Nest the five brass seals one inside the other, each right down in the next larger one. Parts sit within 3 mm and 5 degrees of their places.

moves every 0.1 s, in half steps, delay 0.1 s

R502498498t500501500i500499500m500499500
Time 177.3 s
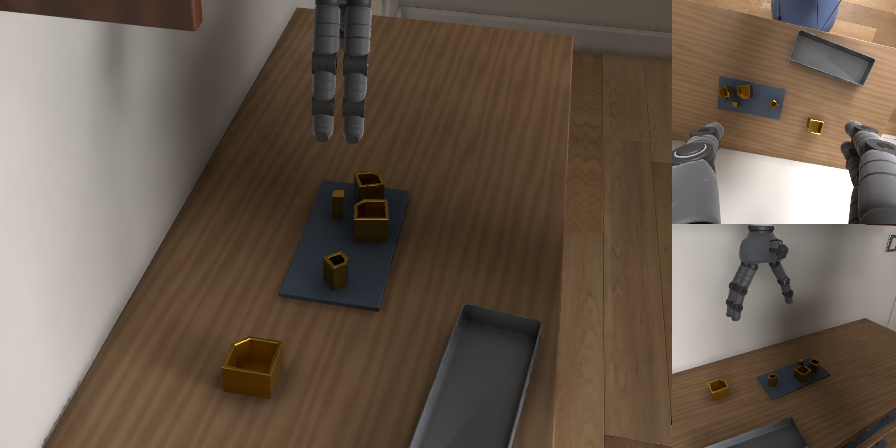C537 R498627480500600500492500400152t500408677i515590678m485590678e564536566

R504500503500496500500t500509500i500491500m500491500
R504504509500490500500t500512500i500488500m500488500e511494506
R506510513500486500500t500511500i500489500m500489500e519482506
R507512516500482500500t500509499i500490499m500490499e526476505
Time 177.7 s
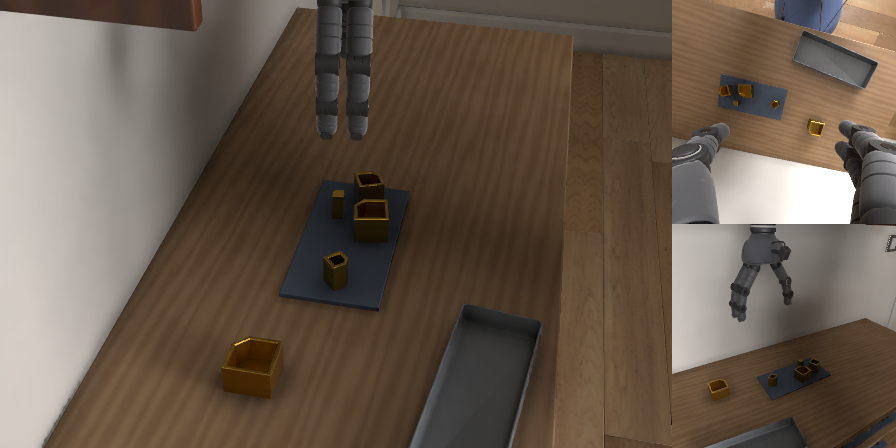C537 R498628481500600500497500400140t500418677i515580679m485580679e565535567

R509514520500480500500t500507500i500489500m500489500e530474505
R508516522500478502500t500506500i500489500m500489500e531474506
R510518524500476502500t500506500i500489500m500489500e531474506
R512522525500474500500t500507500i500489500m500489500
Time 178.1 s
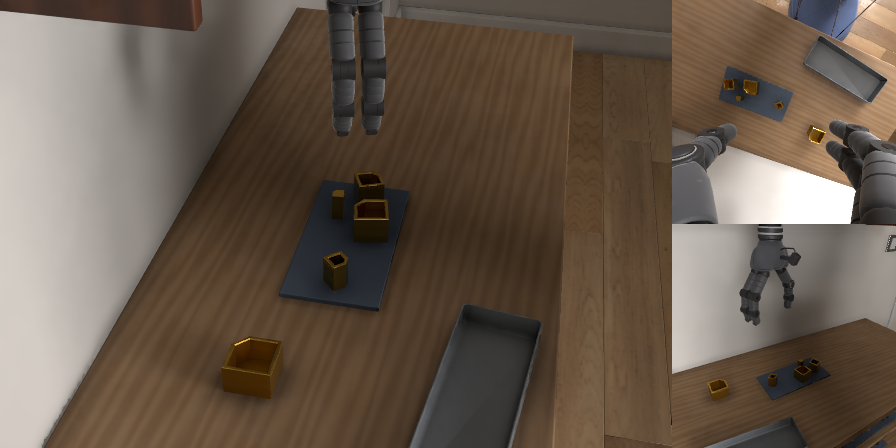C537 R500632486500600500513500401118t500427677i515568678m485568678e571529567

R509524526500472500500t500507500i500489500m500489500e515502519
R509526528500470500500t500508500i500489500m500489500
R511526528500470502500t500508500i500488500m500488500
R511528530500468502500t500509500i500488500m500488500
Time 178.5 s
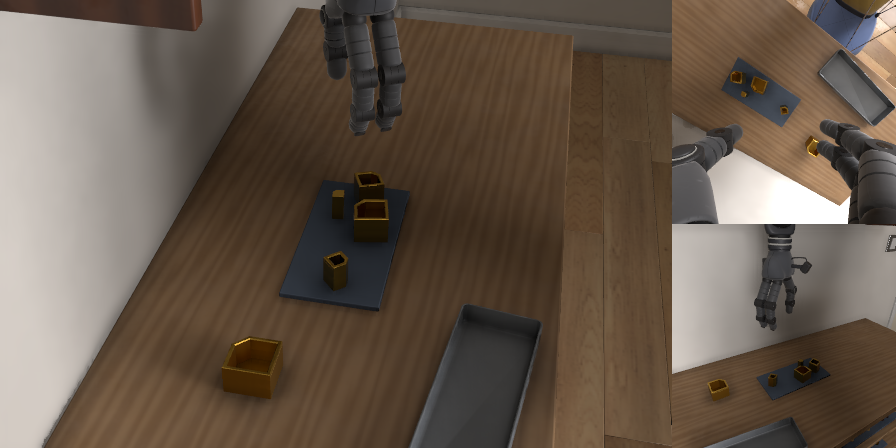C537 R501638492500600500534500406097t500435677i515555678m485555678e575527570

R513532531500466500500t500509500i500490500m500490500
R511534528502466500500t500509500i500495500m500495500
R511534528502466500500t500509500i500496500m500496500e501532531
R511536528500466500500t500510500
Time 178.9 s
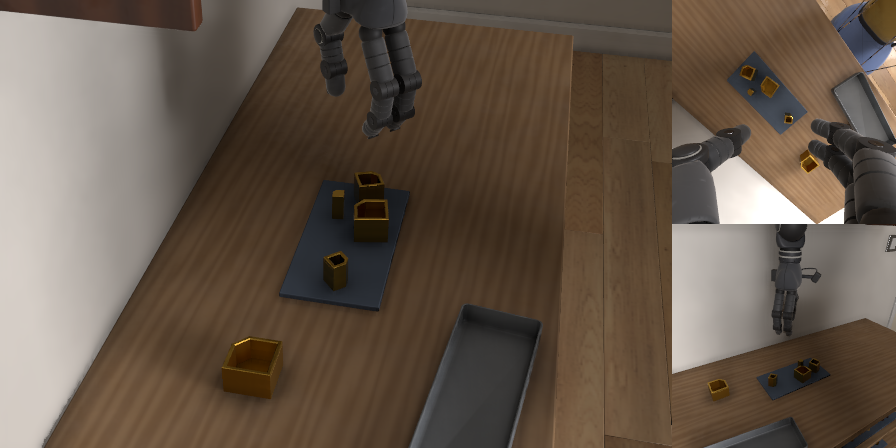C537 R503645499500600500556500417076t500446677i515544678m485544678e577531576

R511540528500464500500t500503499i500496499m500496499
R509538528500464500500t500512498i500488498m500488498
R510538524500466500500t500502500i500499500m500499500e504518521
R510538522500466502500t500511499i500495500m500495500
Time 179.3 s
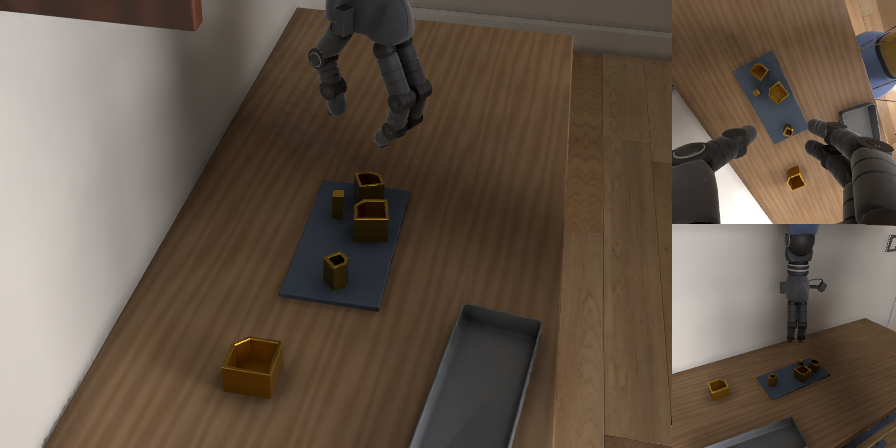C537 R505654506500600499576499435059t500456676i515537677m485537677e578537582

R510538522502466502500t500499501i500506501m500506501
R508540522502466500500
R507538518500468500500
R507538516500468500500e493546529
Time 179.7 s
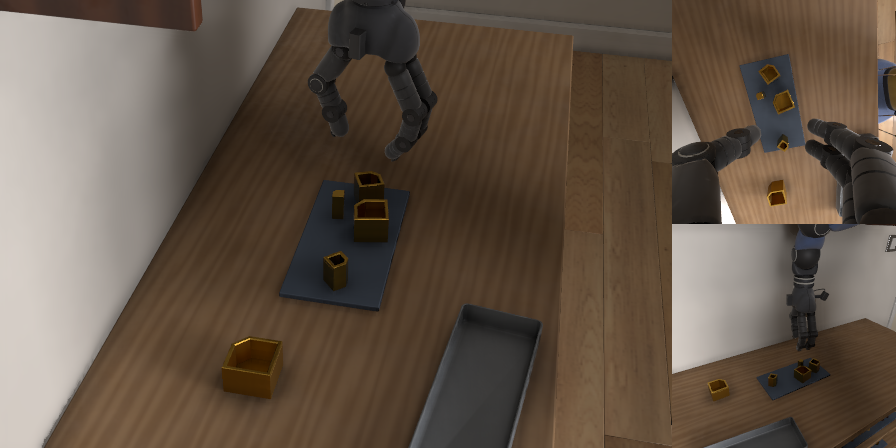C537 R507663511500600500590500457061t500457677i515541678m485541678e578541585

R508536514500470500500
R508536512500472500500
R505530507500474502500
R505528505500476502500
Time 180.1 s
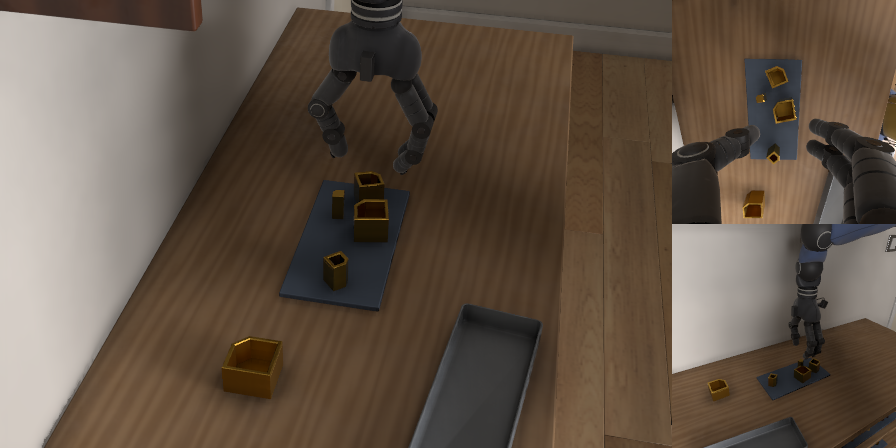C537 R508671514500600499597500477063t500457677i515542678m485542678e577548590

R503528505502478500500
R503526505500480500500e492530513
R504522503500482500500e492542521
R504520503500484500500e492542519
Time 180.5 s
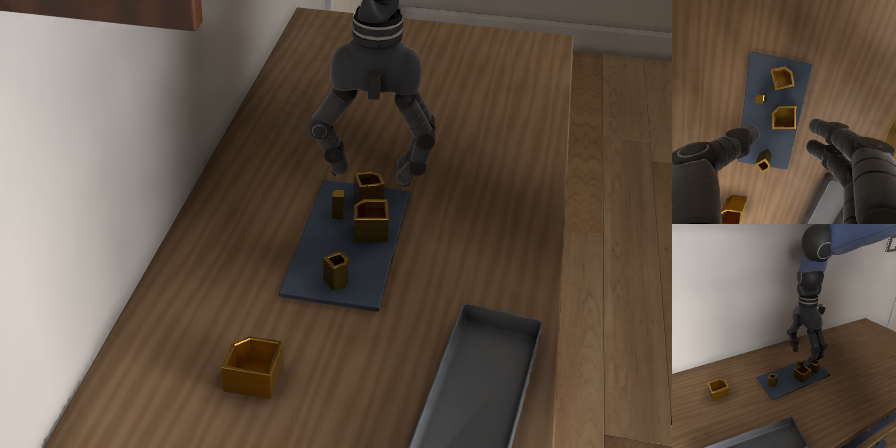C537 R508678515500600499600500494063t500457677i515542678m485542678e576552591

R502512500500490500500
R502504498
hold
hold
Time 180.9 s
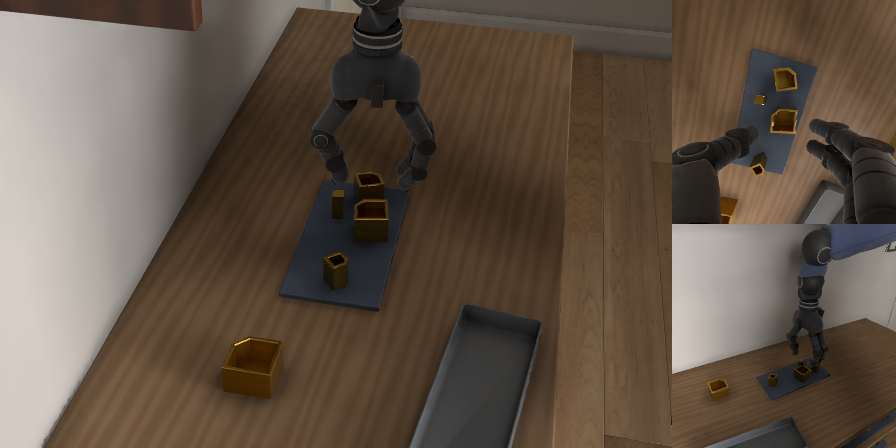C537 R508680516501600499600499500063t500457677i515542678m485542678e575557593

hold
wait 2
R503494496
hold
hold
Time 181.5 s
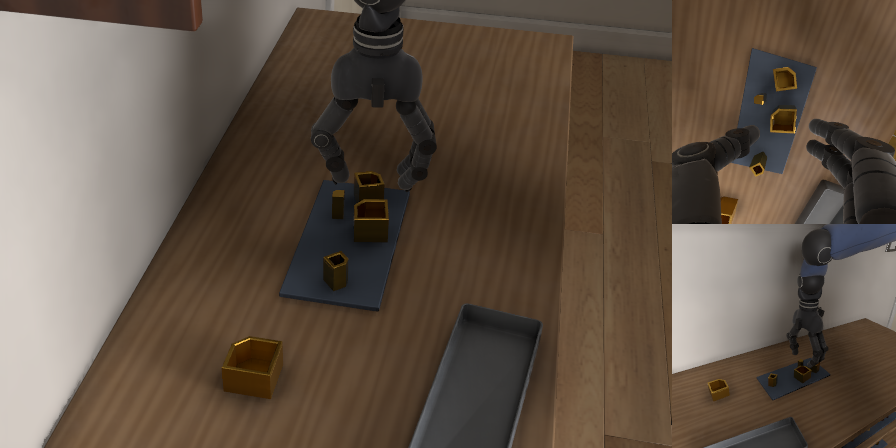C537 R508680515500600499600500500063t500457677i515542678m485542678e575557593

hold
R500510498
R500522498502498502500
R500532498
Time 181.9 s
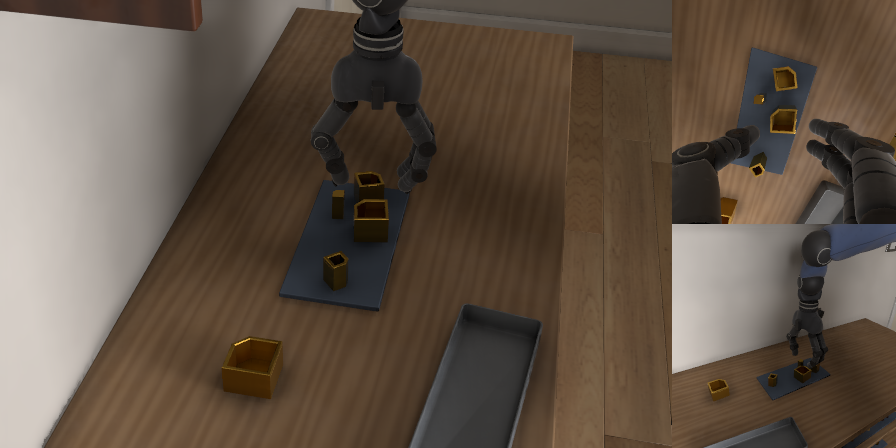C537 R508682515500600499600500500063t500457677i515542678m485542678e574557593

R503538496
R503542496
R502540498
R502534498
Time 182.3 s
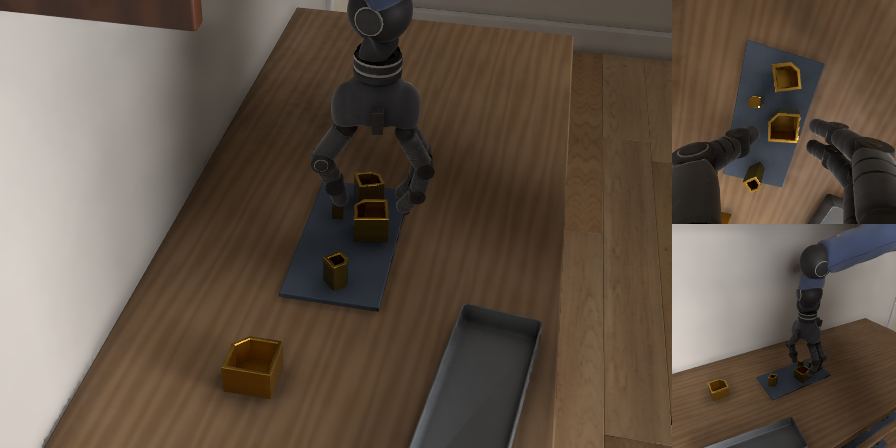C537 R508691515500600500600500500063t500457677i515542678m485542678e571562593

R502526498
R502514498
hold
hold
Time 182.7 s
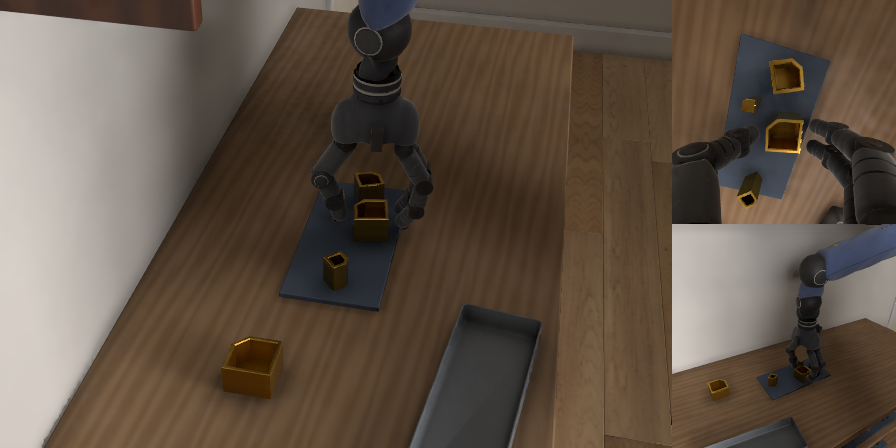C537 R508696515500600500600500500063t500457677i515542678m485542678e569565594

hold
Rt500505500i500495500m500495500
hold
Rt500505500i500495500m500495500
Rt500506500i500495500m500495500
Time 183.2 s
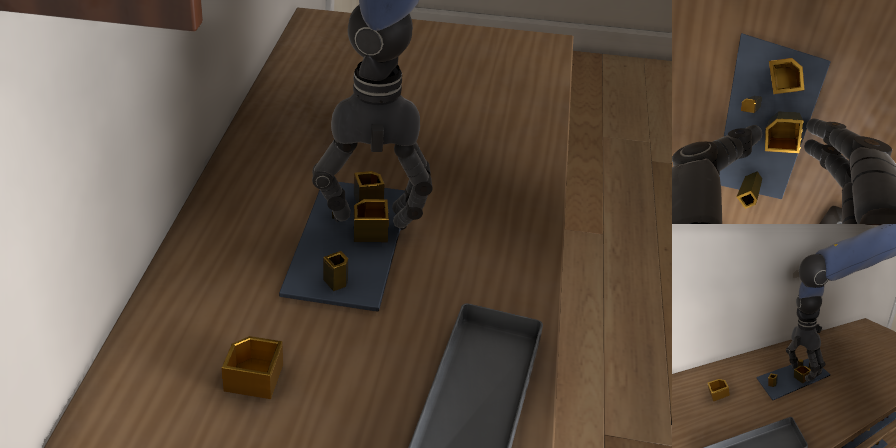C537 R508696515499600500600501500056t500460677i515538678m485538678e569565594

Rt500506500i500495500m500495500
Rt500506500i500495500m500495500
Rt500506500i500495500m500495500
Rt500500499i500495500m500495500
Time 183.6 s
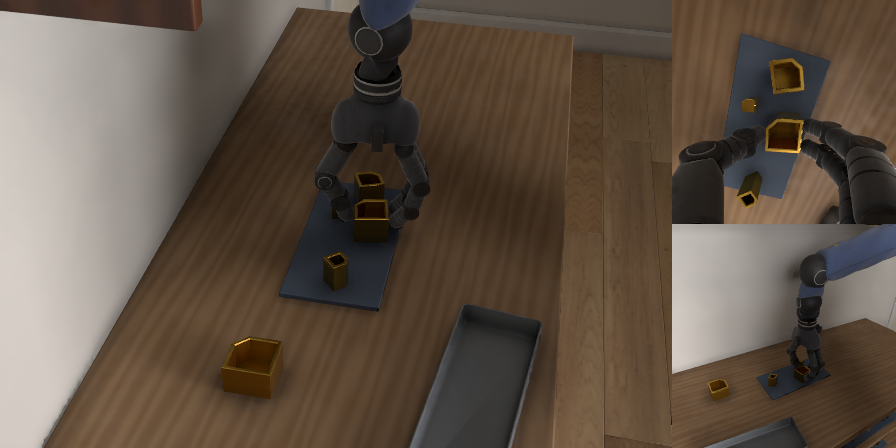C537 R508696515499600500600501500045t500466677i515533678m485533678e569565594

Ri500499500m500499500
Rt500509498i500495499m500495499
Rt500518495i500490497m500490497
Rt500523493i500485495m500485495
hold
Ri500485496m500485496
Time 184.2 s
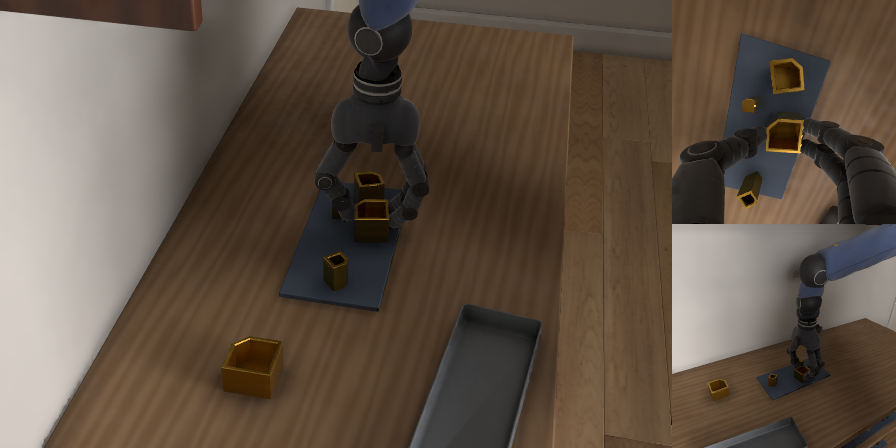C537 R508696515500600500600500500040t500468676i515531678m485531678e569565594

hold
Rt500520494
hold
R500490498
R500476498
R501464496e509480498
R499456492
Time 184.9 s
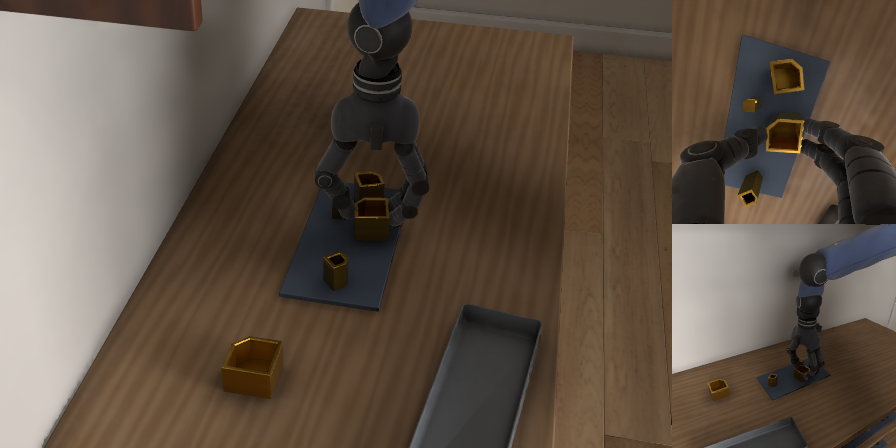C537 R508694515500600500600500500040t500468676i515531678m485531678e570565594

R498450487
R495448485
R489448480
R487450471500502500500
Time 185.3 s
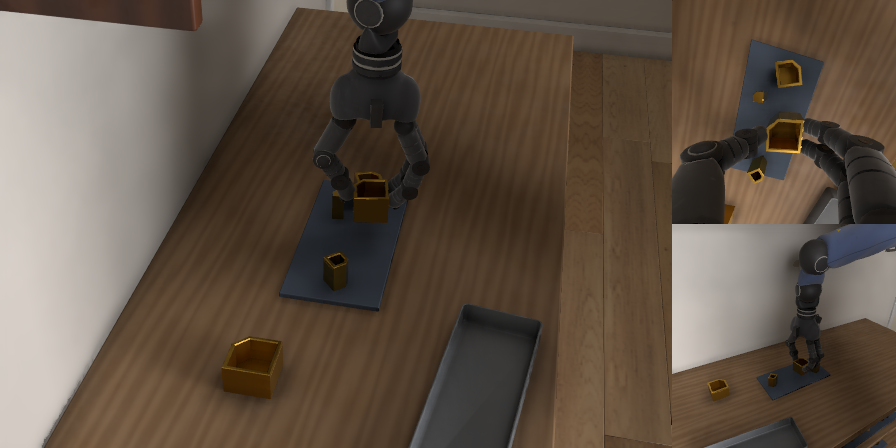C537 R507685513499600500600501500040t500468676i515531678m485531678e572559592

R481452462502504500500
R478458453502506500500e475474459
R474464444500506500500
R472470440500506498500
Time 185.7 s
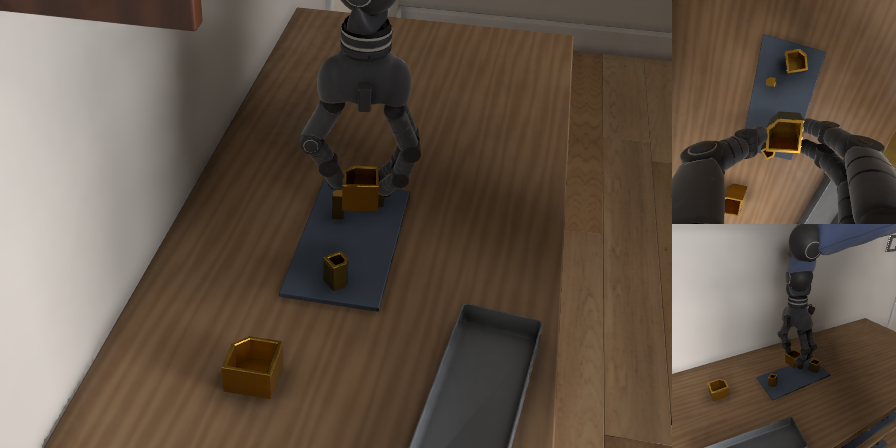C537 R503676506499600501600501498040t500468676i515531678m485531678e568553586

R469476437500506500500
R465484435500506500500e457490447
R467488433500506500500
R466490431500506500500
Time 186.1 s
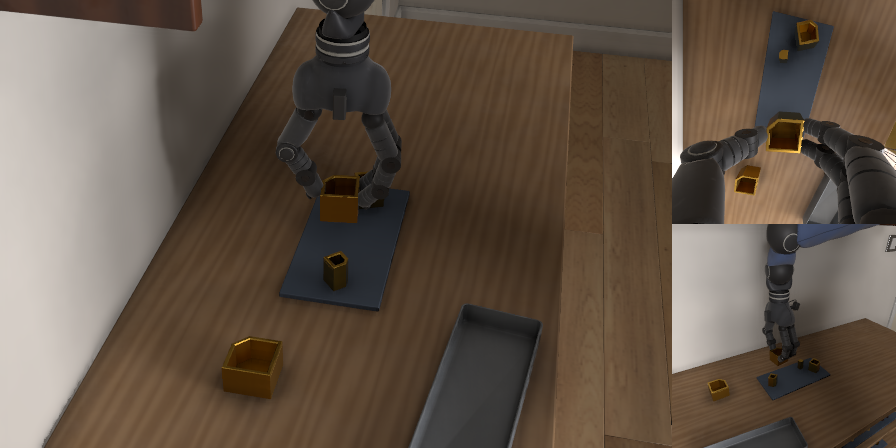C537 R496672493500600501600500493040t500469676i515531678m485531678e560550574

R468494431500506502500
R466498431500506502500e459504444
R466500433500506502500
R467502433500506500500
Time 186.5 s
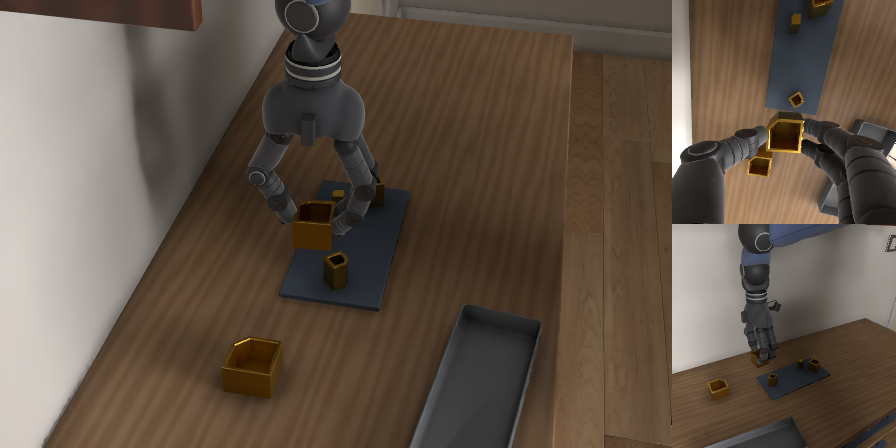C537 R489671479500600501599500488040t500469676i515531678m485531678e550550561

R469504435498506500500e461512444
R470508440498506502500
R474510442500506502500
R476514445500506502500
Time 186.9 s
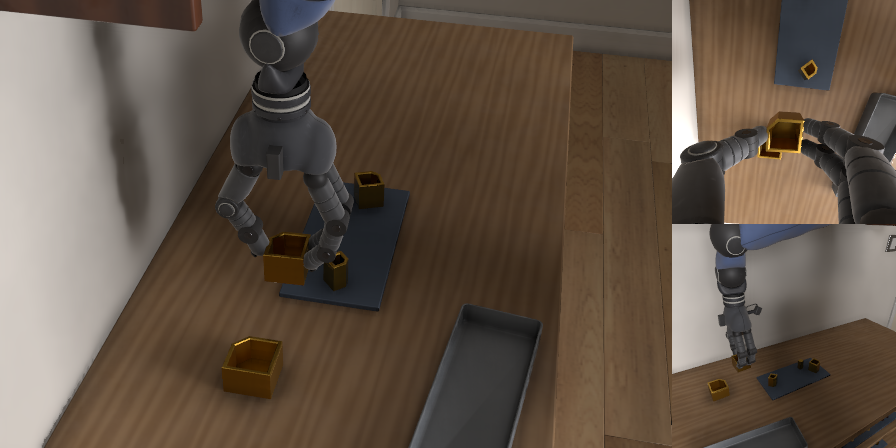C537 R481673465500600500599500484040t500469676i515531678m485531678e542551549

R477514449500506502500
R478518453
R483520458500502500500e475518459
R486522467
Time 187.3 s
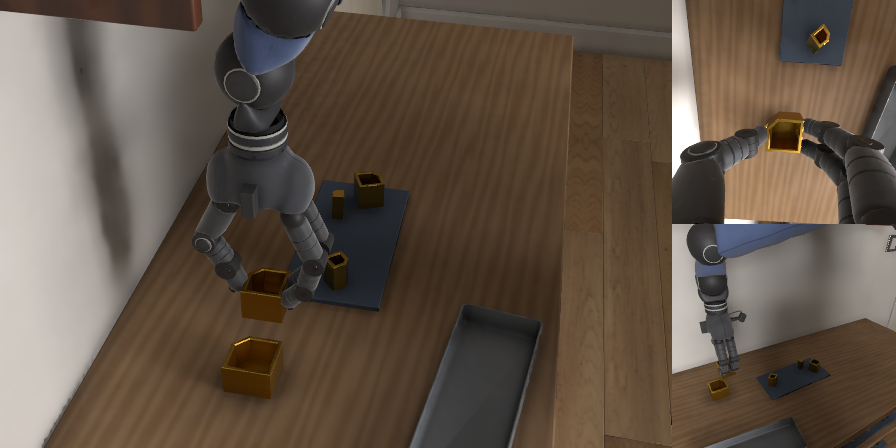C537 R476677454500600500598500480040t500469676i515531678m485531678e536555539

R490524476
R495526485
R499518492
R501506494
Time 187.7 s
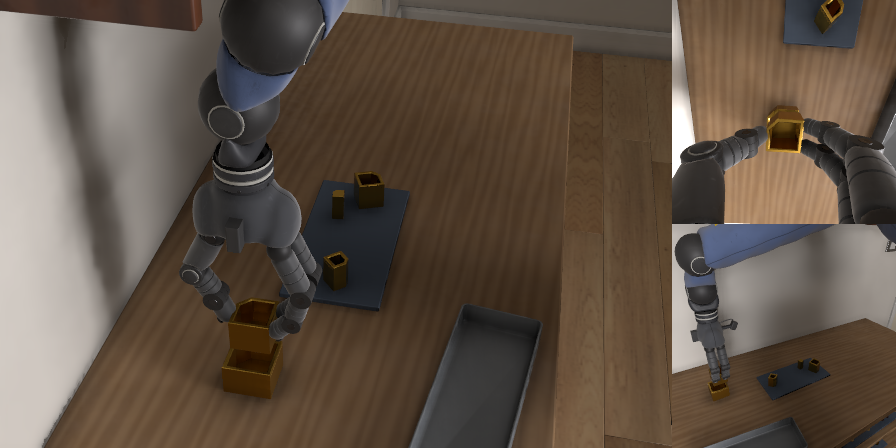C537 R473683449501600501598499480040t500469676i515531678m485531678e532559533

hold
hold
hold
R500498498
R500502498
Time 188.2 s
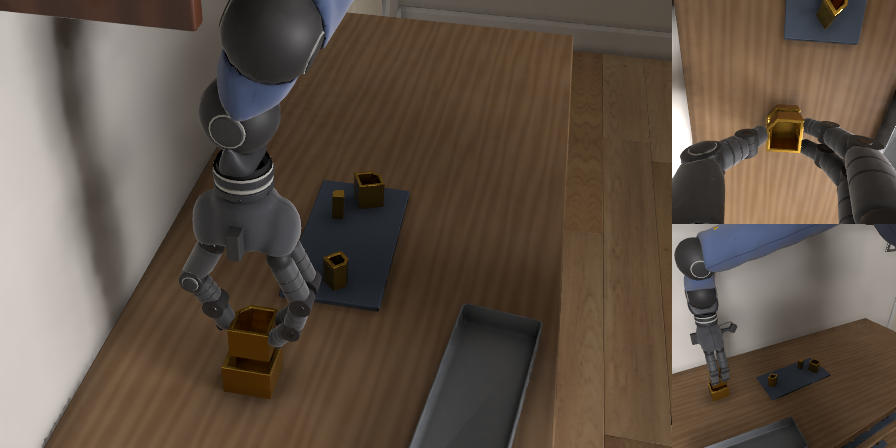C537 R473685449500600500598500480040t500469676i515531678m485531678e531560533

R499506496
R499506496
R499504496
R500502498
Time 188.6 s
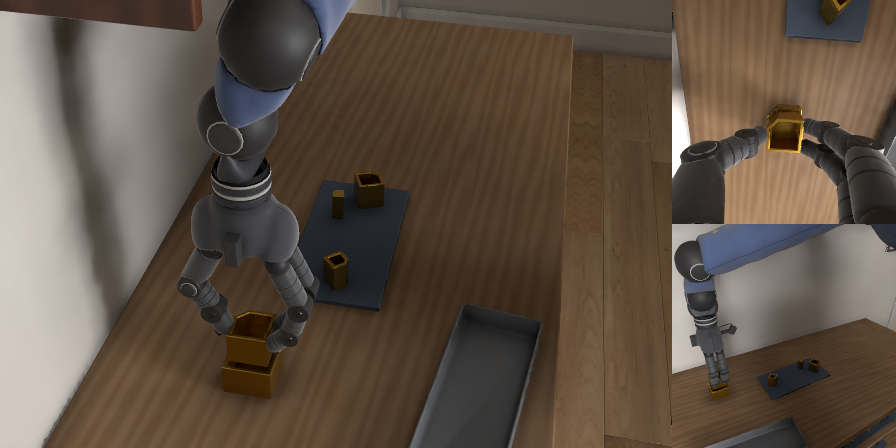C537 R473687448500600500598500480040t500469676i515531678m485531678e531561532

R500498498
hold
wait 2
R502496498t500519494i500484495m500484495
R502498498
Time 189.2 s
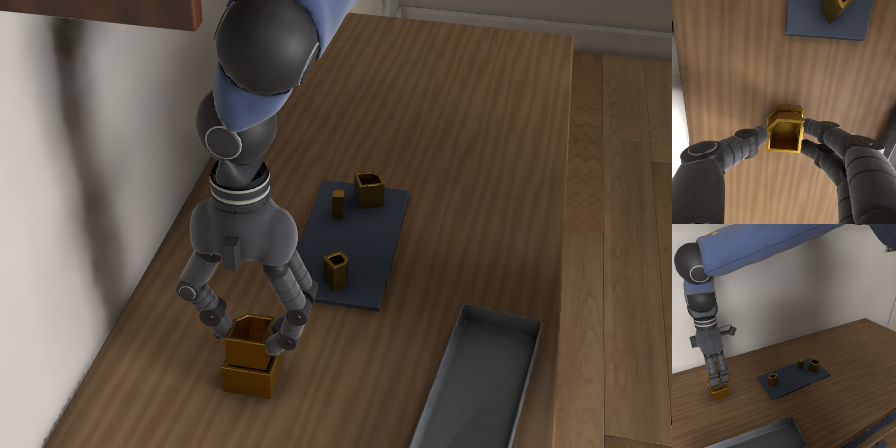C537 R472687448500600500598500480040t500469676i515531678m485531678e530562532

R502500498
R502500498
R502500498
R502502498
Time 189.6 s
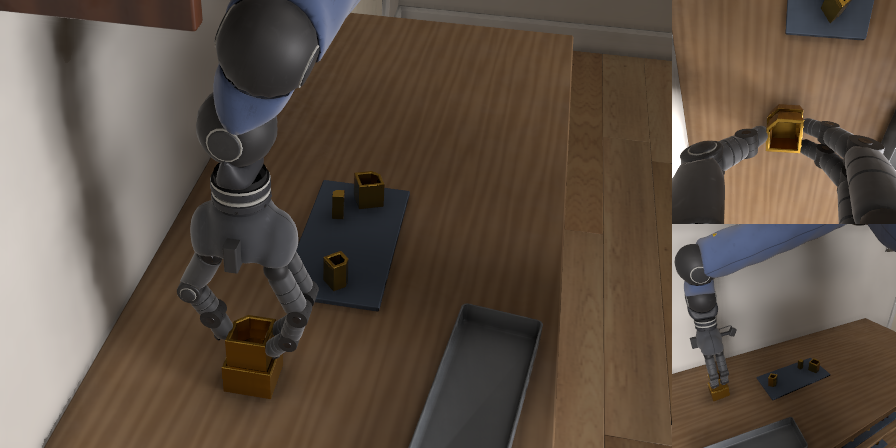C537 R472688448500600500598500480040t500468676i515531678m485531678e530562532

R500502498
R500504498
R500504498
R502506498
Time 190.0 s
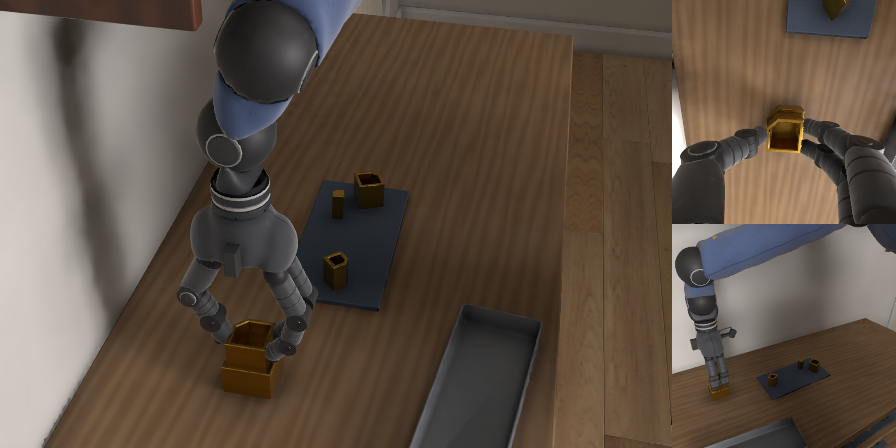C537 R472690448500600500598500480040t500468676i515531678m485531678e530563532

R502506498
R502506498
R502504498
R502500498
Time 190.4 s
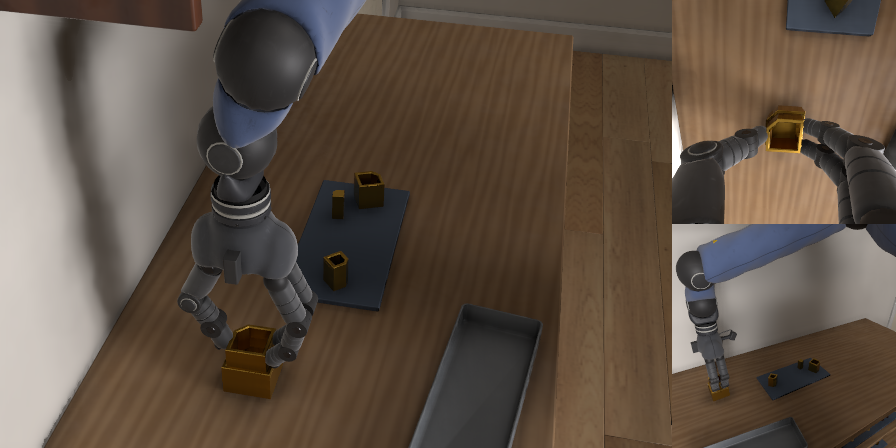C537 R472692448500600500598500480040t500468676i515531678m485531678e529564532

R502498498
Re499502496
hold
hold
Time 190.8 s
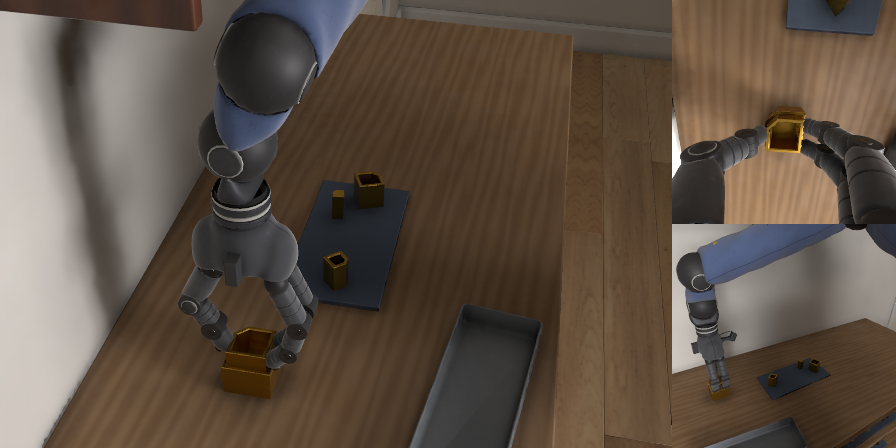C537 R472693448500600500598500480040t500468676i515531678m485531678e529565532

hold
R500498498t500510498i500492498m500492498
Rt500501500i500499500m500499500
Rt500499500i500501500m500501500
Rt500498500i500503500m500503500
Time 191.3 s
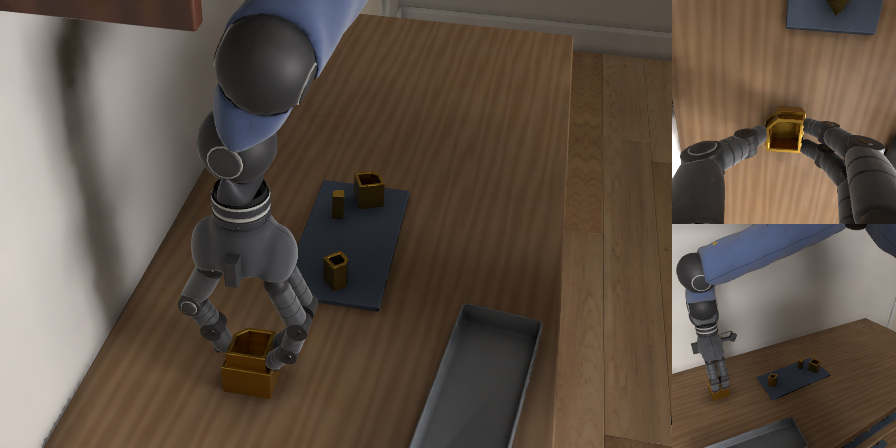C537 R472693448500600500598500480042t500467677i515532678m485532678e529565532

Rt500497500i500504500m500504500
Rt500494500i500506500m500506500
Rt500494500
hold
